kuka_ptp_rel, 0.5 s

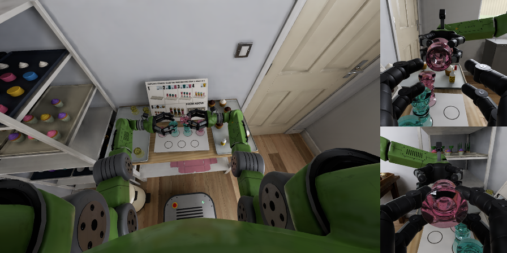R joints 12 -7 65 22 131 -125 33, 517 -41 239, 3 100 -2, 100 -3 0, 27, tips 19 -22 146, 18 21 146, -18 22 146, -18 -20 146. L joints 14 -2 72 3 131 -130 28, 510 57 231, 0 -100 -2, -100 0 0, 52, tips 19 34 146, 18 -34 147, -18 -34 147, -18 34 147. Torso joints 754. Base. Camera 104 -6 808, 54 -5 -84, -9 -100 0

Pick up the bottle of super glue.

R: PTP_REL {A1 -1.53, A2 0.46, A3 5.78, A4 3.07, A5 -12.03, A6 1.96, A7 6.25}
R: GRIP(12.7)
L: PTP_REL {A1 -3.06, A2 -12.74, A3 5.06, A4 6.25, A5 -9.95, A6 8.94, A7 -7.31}
L: GRIP(52.3)
